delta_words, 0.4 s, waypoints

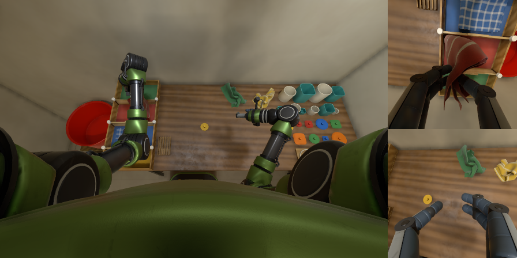R 260 734 372, -20 83 53, 97 10 20, 34, tips 0 -26 145, 12 25 147, -12 25 147. L -310 732 487, 0 100 0, -100 0 0, 1, tips 0 10 147, 12 -9 148, -12 -7 148. Base. Head 0 69. Camera 986, 0 93 36, 100 0 0

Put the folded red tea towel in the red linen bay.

R right 0 open 1t500500500i500501500m500500500 L left 46 down 13 away 6 tipright 27 close 1t500490496i500507497m500507497 B500500500 E500500
